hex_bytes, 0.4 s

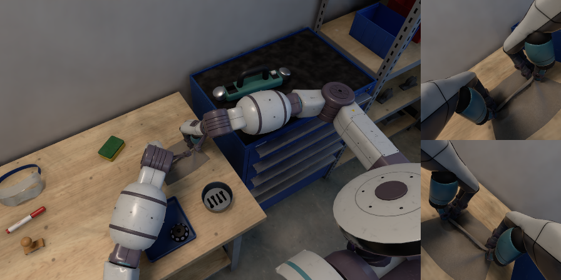R -99 1011 685, 0 100 0, -72 0 69, 0, tips 21 46 154, 31 61 155, 5 59 154. L -221 1011 595, 0 100 0, 46 0 -89, 0, tips 21 -47 154, 30 -63 155, 5 -60 154. Camera 1032, -3 82 57, 100 3 0

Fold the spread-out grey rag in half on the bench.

8197856CD9248267FBFFF8008008008008008008008008008138726BB6EE837801FFF800800800800800800800800800
